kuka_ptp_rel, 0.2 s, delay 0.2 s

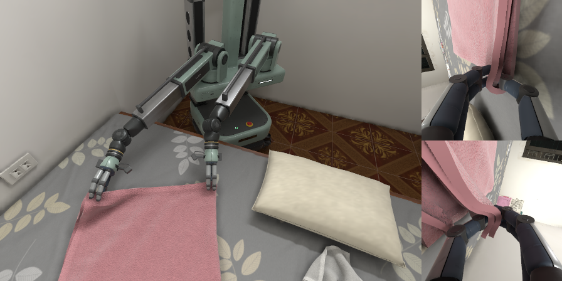R joints 59 79 218 85 -27 -104, 576 -832 97, 83 -51 -21, 30 10 95, 4, tips 0 -10 147, 12 8 149, -12 15 146. L joints -50 83 262 -36 -39 47, 661 -428 38, 74 -31 -60, -55 23 -80, 0, tips 0 11 146, 12 -6 147, -12 -7 147. Torso joints 197. Camera 1067 -612 775, -63 28 -73, 39 92 1

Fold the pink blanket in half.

R: PTP_REL {A1 -1.31, A2 -1.28, A3 -4.4, A4 -2.07, A5 1.80, A6 7.84}
R: GRIP(0.0)
R: SET_thumb({thumb_x 0.0, thumb_y 2.0, thumb_z -1.1})
R: SET_index({index_x 0.0, index_y -1.4, index_z -0.6})
R: SET_middle({middle_x 0.0, middle_y -1.6, middle_z -0.2})
